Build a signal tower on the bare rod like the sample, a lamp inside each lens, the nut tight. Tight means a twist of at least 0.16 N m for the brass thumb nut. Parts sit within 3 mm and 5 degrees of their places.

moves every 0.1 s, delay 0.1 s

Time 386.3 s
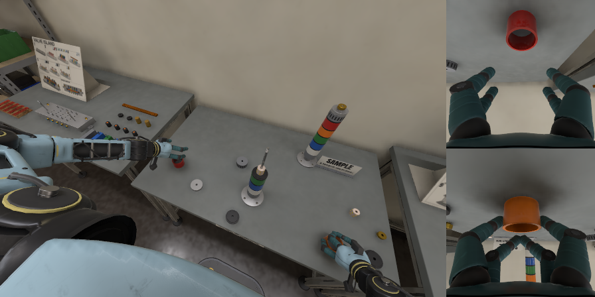C551 R600667281515572568402500521049t519469630i519535631m481505630r481494630e618572198 L445649373534572561413500549080t518548631i519452631m481452631r481548631e389559295

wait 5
R499496499
R499492499
R499484499
R499477500
R496468504500499500500
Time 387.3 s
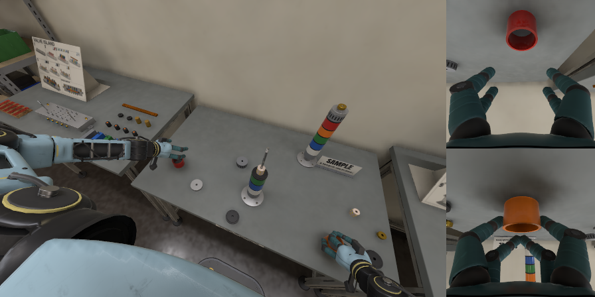C551 R599664281515572568402500521049t519469630i519535631m481505630r481494630e619570196 L445649373534572561413500549080t518548631i519452631m481452631r481548631e389559295

R492462509500498500500
R487461516500496500500
R483463522500494500500
R479467527500493500500
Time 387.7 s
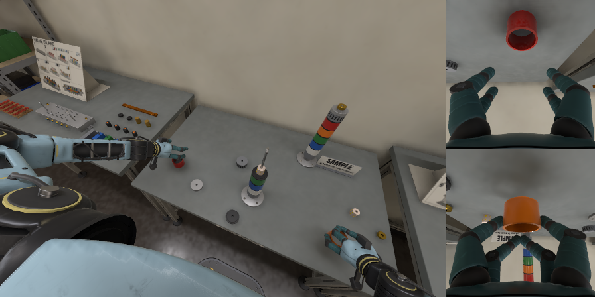C551 R597652285513572568402500519049t519469630i519535631m481505630r481494630e620565195 L445649373534572561413500549080t518548631i519452631m481452631r481548631e389559295

R478470530501493500500
R477472531501493500500
R477473531501493500500
R476473531500492500500
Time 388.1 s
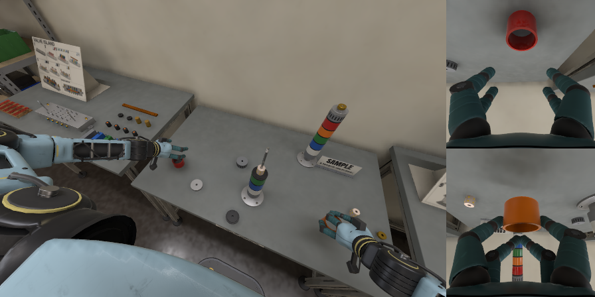C551 R589642295508572569401500511049t519469630i519535631m481505630r481494630e621567200 L445649373534572561413500549080t518548631i519452631m481452631r481548631e389559295

R476472531500492501500e502503527
R475471531500493501500
R476469531501493500500
R477468529501493500500
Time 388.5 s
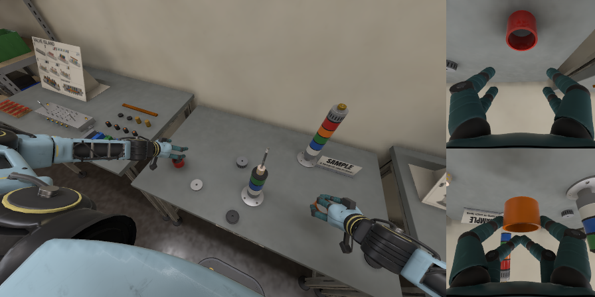C551 R581633305502572569400500503049t519469630i519535631m481505630r481494630e621568209 L445649373534572561413500549080t518548631i519452631m481452631r481548631e389559295

R479465526500492500500
R481462523500492500500
R484460520500493500500
R485459518500493500500
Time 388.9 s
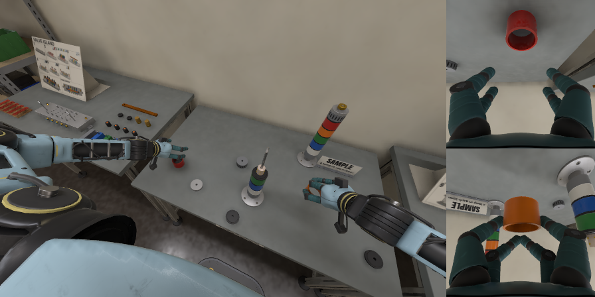C551 R575623313497572569400500495049t519469630i519535631m481505630r481494630e621567215 L445648372534572561413500549080t518548631i519452631m481452631r481548631e389559295

R486458518501493501500
R486457517500493501500
R487455517501493500500
R488455516500492500500
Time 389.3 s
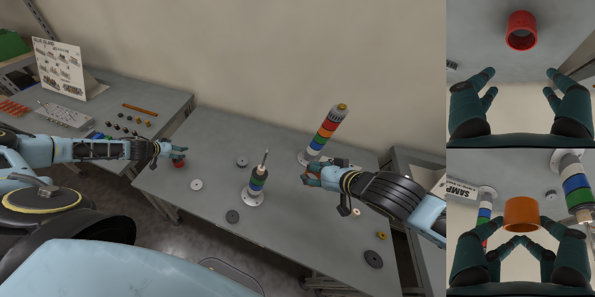C551 R569607321490572568401500486049t519469630i519535631m481505630r481494630e621562223 L445648372534572561413500549080t518548631i519452631m481452631r481548631e389559295

R488455516500492500500
R487457515500492500500e497483521
R487457515500493500500e496483522
R485459514501493500500e495483521
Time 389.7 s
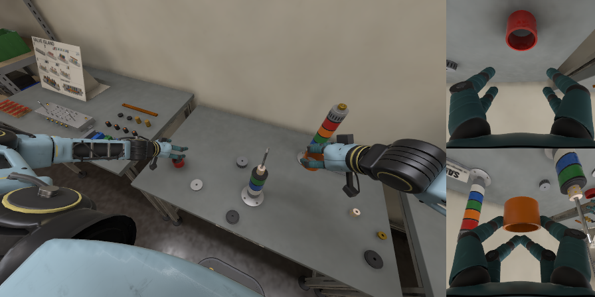C551 R565593326485572567403500478049t519469630i519534631m481505630r481494630e621557230 L445648372534572561413500549080t518548631i519452631m481452631r481548631e389559295

R481461512501493501500
R472468508
R463476503500496500500
R456486499500498500500
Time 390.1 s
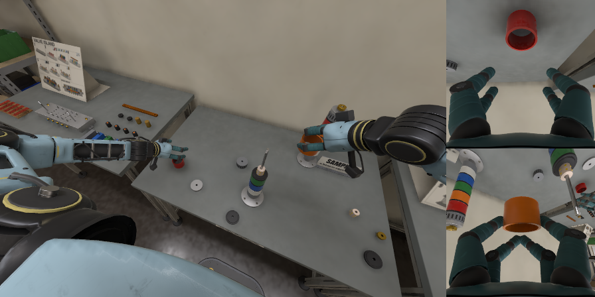C551 R558583332479572566405499470049t519469630i519534631m481505630r481494630e619555240 L445651372534572561413500549080t518548631i519452631m481452631r481548631e390560294

R454494496
R453498495
R455500495
R460502495
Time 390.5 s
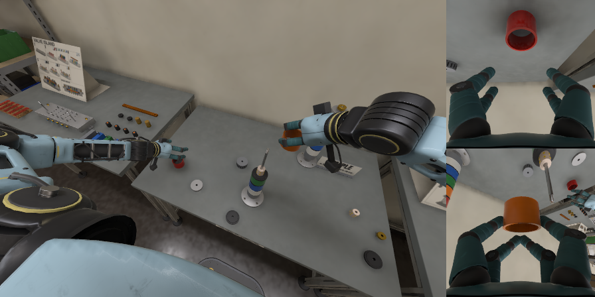C551 R543581331478572565405500469049t519469630i519534631m481505630r481494630e613555250 L445651372534572561413500548080t518548631i519452631m481452631r481548631e390560294

R467505496
R479507497
R490508497
hold
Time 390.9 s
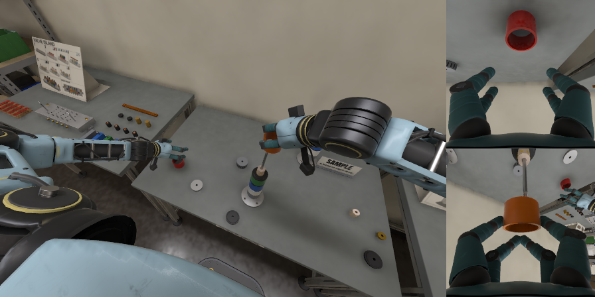C551 R532582330478572566405500469049t519469630i519534631m481505630r481494630e609555256 L445651372534572561413500548080t518548631i519452631m481452631r481548631e390560294

R500503498
hold
hold
hold
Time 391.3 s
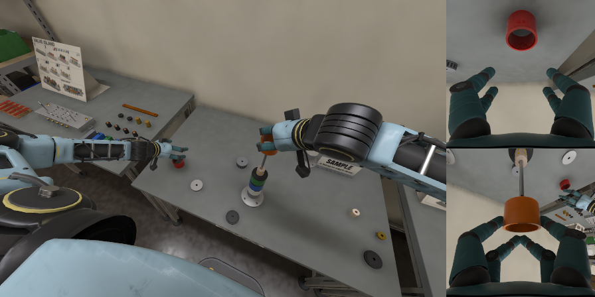C551 R532584330478572566405500469049t519469630i519534631m481505630r481494630e609556256 L445651372534572561413500549080t518548631i519452631m481452631r481548631e390560294

R500499498
R500500498
R501502498
R501506498
R501510498
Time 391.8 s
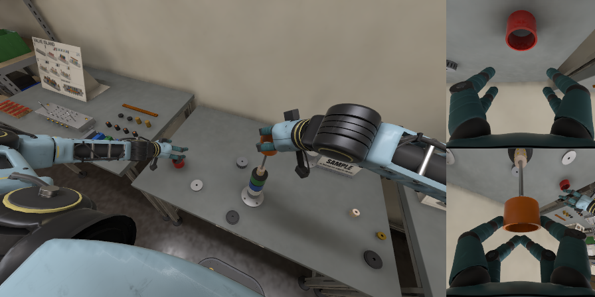C551 R532584330478572566405499469049t519469630i519534631m481505630r481494630e609556256 L445651372534572561413500549080t518548631i519452631m481452631r481548631e390561294

R501516498e500504499
R501521498
R501524498
R501525498
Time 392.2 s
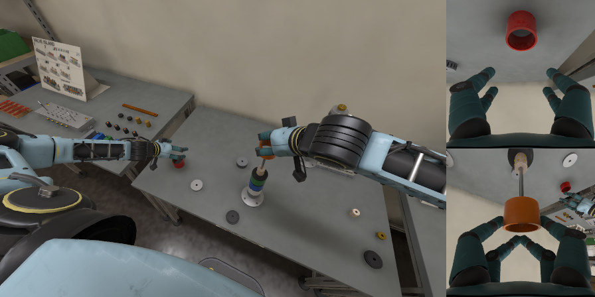C551 R532589329479572566405500470049t519469630i519534631m481505630r481494630e609557253 L445649372534572561413500549080t518548631i519452631m481452631r481548631e389559295

R500525498
R500526498
R500526498
R500526498
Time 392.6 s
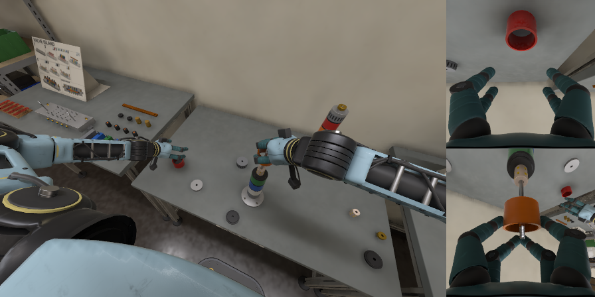C551 R531598329479572566405499470049t519469630i519534631m481505630r481494630e608561253 L445649372534572561413500549080t518548631i519452631m481452631r481548631e389559295

R501526498
R501526498
R501526498
R501525498
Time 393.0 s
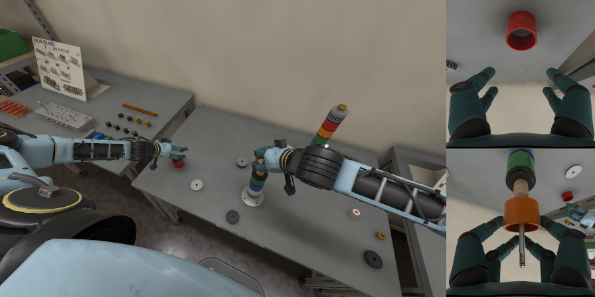C551 R532607329479572566405500470049t519469630i519534631m481505630r481494630e608566252 L445649372534572561413500549080t518548631i519452631m481452631r481548631e389559295

R501523498
R500520498
R501515498
R501511498
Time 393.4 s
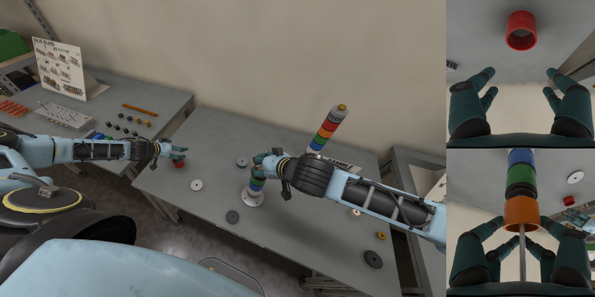C551 R532614329479572566405499470049t519469630i519534631m481505630r481494630e607569251 L445649372534572561413500549080t518548631i519452631m481452631r481548631e389559295

R501506498
hold
hold
hold
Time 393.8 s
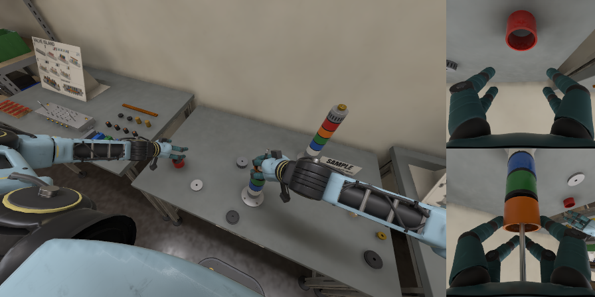C551 R532615328479572566405500470049t519469630i519534631m481505630r481494630e607570251 L445649372534572561413500549080t518548631i519452631m481452631r481548631e389559295

hold
hold
hold
R502499498
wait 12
R500500499
hold
R499501500
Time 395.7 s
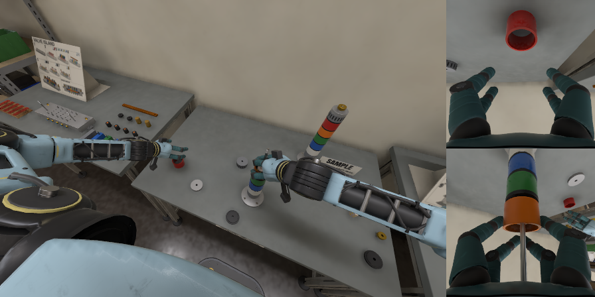C551 R532615328479572566405500470049t519469630i519534631m481505630r481494630e608570250 L445649372534572561413500549080t518548631i519452631m481452631r481548631e389559295

hold
hold
R500500499
R500501499
hold
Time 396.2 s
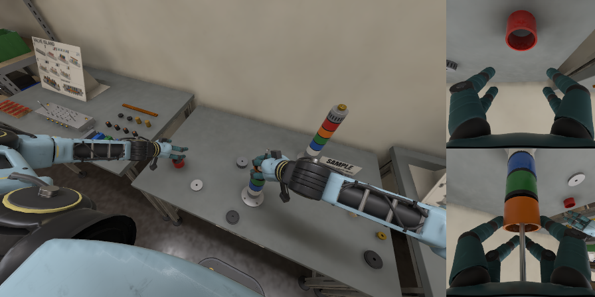C551 R532616329479572566405500470049t519469630i519534631m481505630r481494630e607570251 L445649372534572561413500549080t518548631i519452631m481452631r481548631e389559295

R500501499
R500501499
R500502499
hold
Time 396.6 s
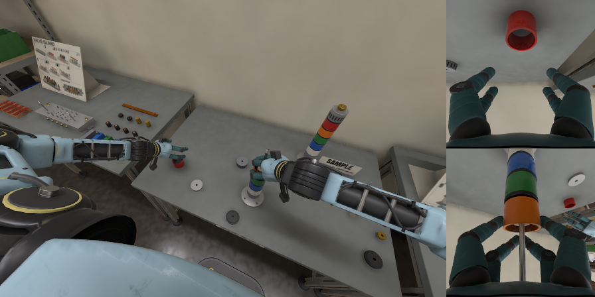C551 R531617329479572566405500470049t519469630i519534631m481505630r481494630e607571251 L445649372534572561413500549080t518548631i519452631m481452631r481548631e389559295

R501502499
hold
R501502499
hold
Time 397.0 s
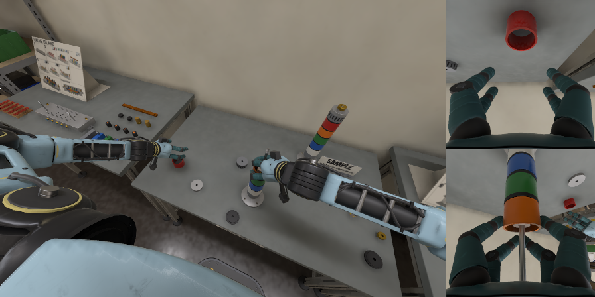C551 R532617329479572566405500470049t519469630i519534631m481505630r481494630e607571251 L445649372534572561413500549080t518548631i519452631m481452631r481548631e389559295

R501502499
hold
R501503499
R501499499
hold
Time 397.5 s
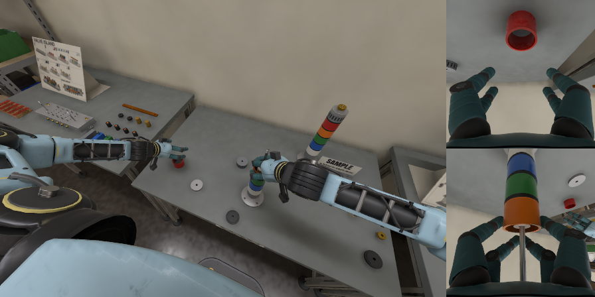C551 R532618329479572566405500470049t519469630i519534631m481505630r481494630e607571251 L445649372534572561413500549080t518548631i519452631m481452631r481548631e389559295

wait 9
Rt500508499i500486497m500488494r500512494
Rt500502500i500497500m500497499r500503499
Rt500498500i500501500m500502500r500498500
Rt500496500i500503500m500504500r500497500
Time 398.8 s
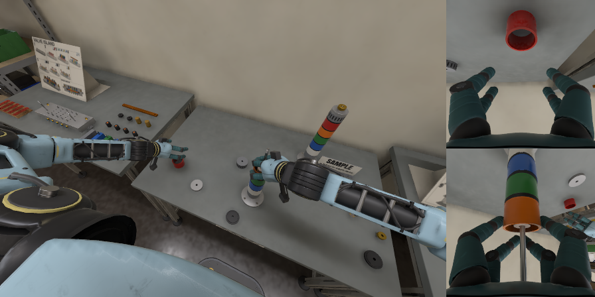C551 R532617329479572566405500470051t519468630i519536631m481505631r481493631e607571251 L445649372534572561413500549080t518548631i519452631m481452631r481548631e389559295

Rt500494500i500506500m500509500r500491500
Rt500481500i500520499m500532500r500468500
Rt500481500i500520500m500539500r500463500
Rt500489500i500511500r500470500
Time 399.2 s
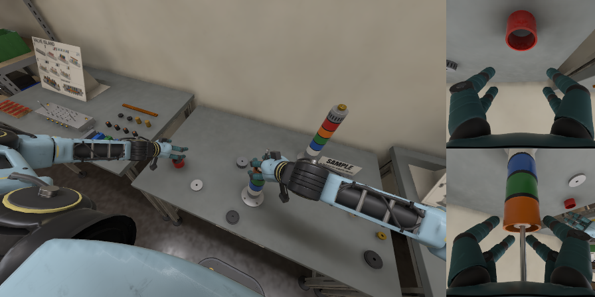C551 R532617329479572566405500470076t519455631i519547631m481524632r481475632e607571251 L445649372534572561413500549080t518548631i519452631m481452631r481548631e389559295

Rt500501500i500501500
Ri500494500
Ri500494500m500503500
hold
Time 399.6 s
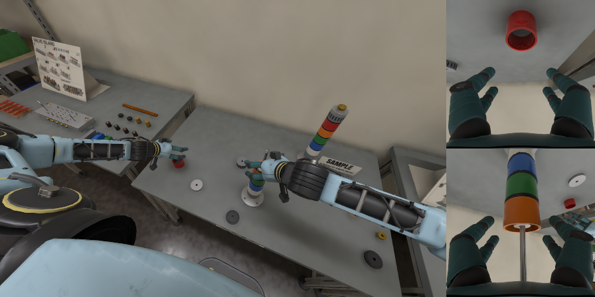C551 R532617329479572566405500470081t519452631i519550631m481548631r481453631e607571251 L445649372534572561413500549080t518548631i519452631m481452631r481548631e389559295

hold
R501500495
R502499491
R505498484
R508496477
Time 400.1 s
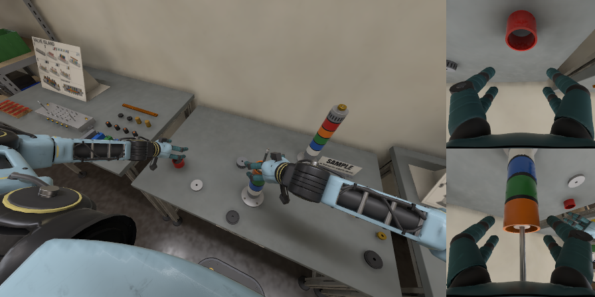C551 R532617327479572566405499470080t519452631i519548631m481548631r481453631e608571249 L445649372534572561413500549080t518548631i519452631m481452631r481548631e389559295

R511495468
R515496461
R520498460500503500500
R526502462499505500500
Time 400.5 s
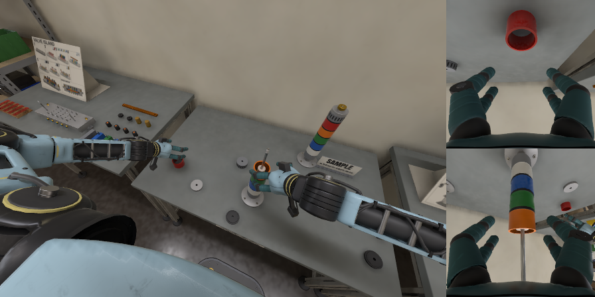C551 R536616317479572566405500470080t519452631i519548631m481548631r481453631e612571243 L445649372535572561413500549080t518548631i519452631m481452631r481548631e389559295

R533509470499507500500
R538515478500508500500
R541519484500509500500
R543520486500509500500
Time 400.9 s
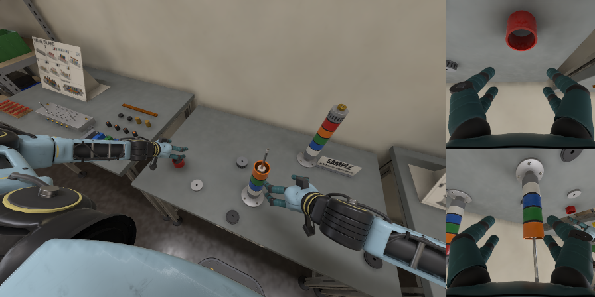C551 R548620308485572568402499479080t519452631i519548631m481548631r481453631e619570227 L445649372535572561413500549080t518548631i519452631m481452631r481548631e389559295

R543520486500509500500
R543520486500509499500
R543520486500509499500
R543520487500509499500
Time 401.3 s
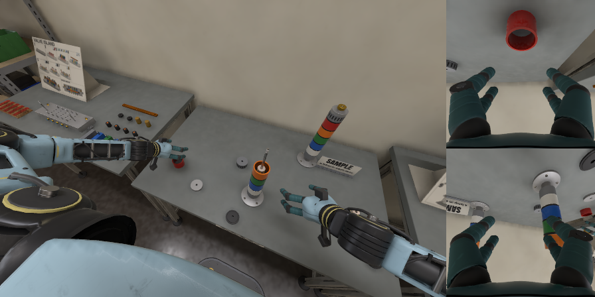C551 R562627304492572569401500489080t519452631i519548631m481548631r481453631e621568215 L445649372535572561413500549080t518548631i519452631m481452631r481548631e389559295

R543520487500509500500
R543519487500509500500
R543519487500509500500
R543519487500508500500
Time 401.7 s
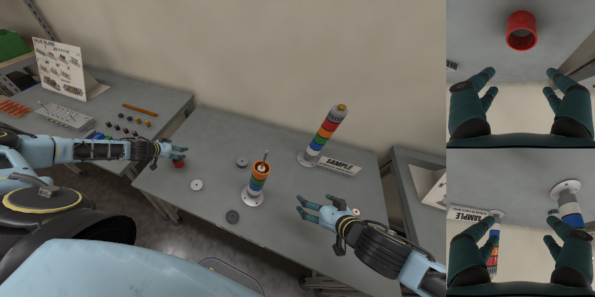C551 R577633300499572569400500499080t519452631i519548631m481548631r481453631e622566206 L445649372534572561413500549080t518548631i519452631m481452631r481548631e389559295

R542520488500508500500
R542519488500509500500
R542519488500509499500
R542519488500509499500
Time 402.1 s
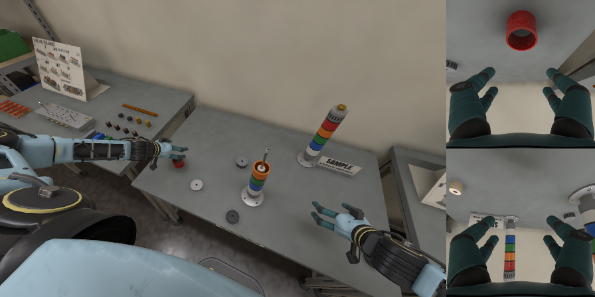C551 R591640296506572569400499509080t519452631i519548631m481548631r481453631e621564200 L445649373534572561413500549080t518548631i519452631m481452631r481548631e389559295

R541520487500509500500
R541520485500509500500
R540519481500509500500
R539518477500509499500
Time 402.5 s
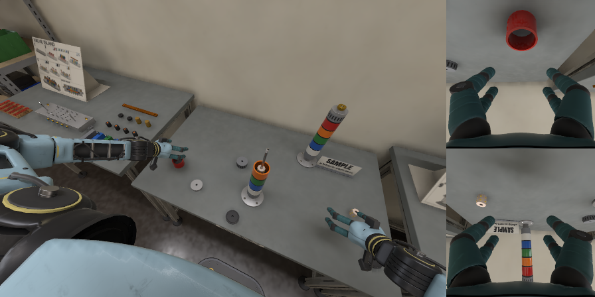C551 R605647292512572568402499518080t519452631i519548631m481548631r481453631e621562196 L445649373534572561413500549080t518548631i519452631m481452631r481548631e389559295

R537517473500509499500
R535516470500509500500
R535516468500509500500
R535515468500509500500
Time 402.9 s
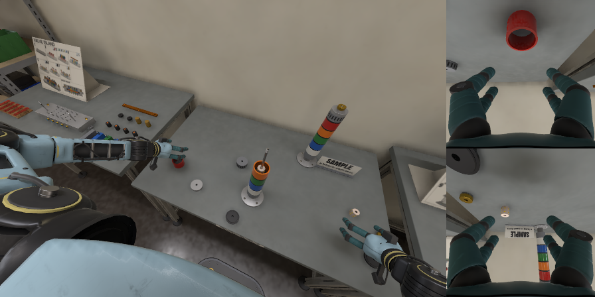C551 R616651284519572567404500527080t519452631i519548631m481548631r481453631e620561193 L445649373534572561413500549080t518548631i519452631m481452631r481548631e389559295

R534514469500508500500
R534515469499508500500
R530522472499508500500
R525529476500507499500
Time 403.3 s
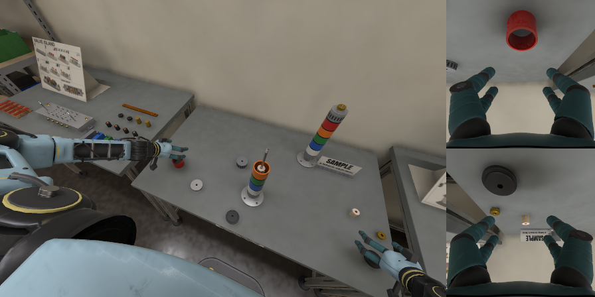C551 R629658273525572564407499537080t519452631i519548631m481548631r481453631e619559189 L445649373534572561413500549080t518548631i519452631m481452631r481548631e389559295

R516532485500505499500
R508531492e501518514
R503524497
R502516499
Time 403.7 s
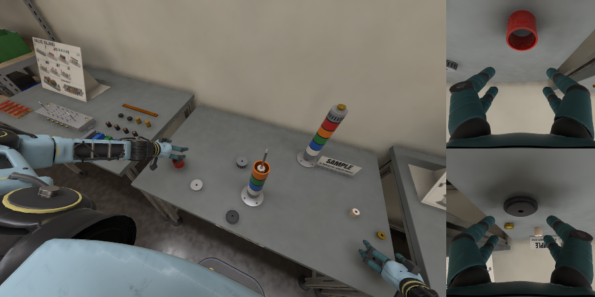C551 R633668269528572564409500541080t519452631i519548631m481548631r481453631e619564193 L445649373534572561413500549080t518548631i519452631m481452631r481548631e389559295

hold
R500504499
hold
R500500499
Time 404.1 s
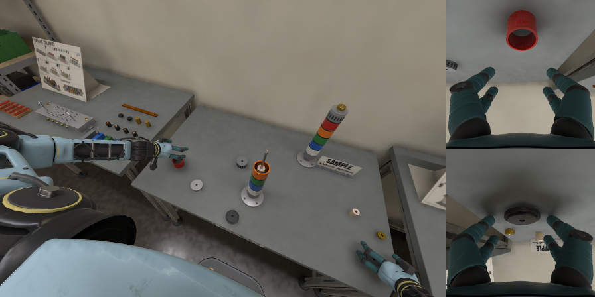C551 R633670269529572563409500541080t519452631i519548631m481548631r481453631e619566194 L445649372534572561413500549080t518548631i519452631m481452631r481548631e389559295

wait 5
R499500500
hold
hold
hold
hold
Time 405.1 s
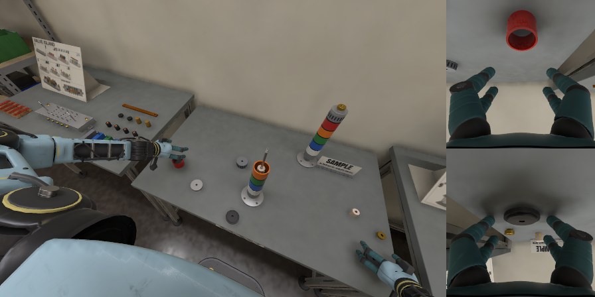C551 R633670269529572563409500541080t519452631i519548631m481548631r481453631e619566194 L445649373534572561413500549080t518548631i519452631m481452631r481548631e389559295

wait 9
R499500500
R499501500
hold
R500501499
R500501499
R500501499
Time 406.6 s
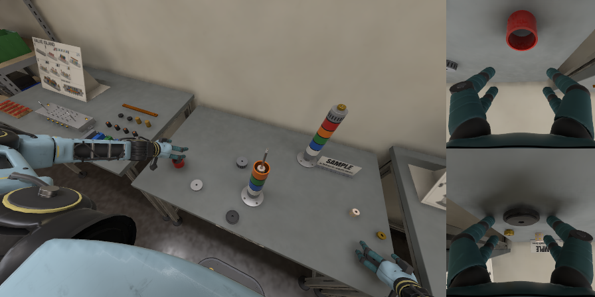C551 R633671270529572563409500541080t519452631i519549631m481548631r481453631e619566194 L445649373534572561413500549080t518548631i519452631m481452631r481548631e389559295

hold
R500500499
hold
Rt499500500
Ri500499500
hold
hold
Rt501500500
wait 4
Rt500506500i500494500m500495500r500504500
hold
Rt500506500m500495500
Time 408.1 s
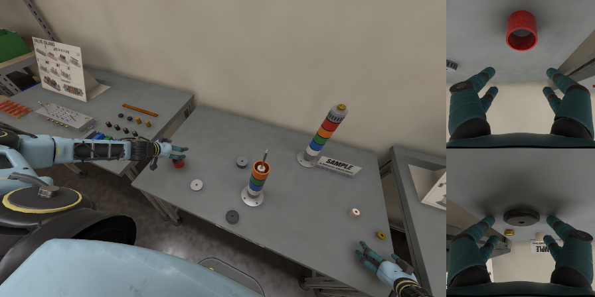C551 R633671269529572563409500541075t519455631i519547631m481546631r481454631e620566194 L445649373534572561413500549080t518548631i519452631m481452631r481548631e389559295

Rt500506500i500494500m500495500r500504500
Rt500506500m500495500r500504500
Rt500506500i500494500m500495500r500504500
Rt500505500i500495500m500495500r500504500
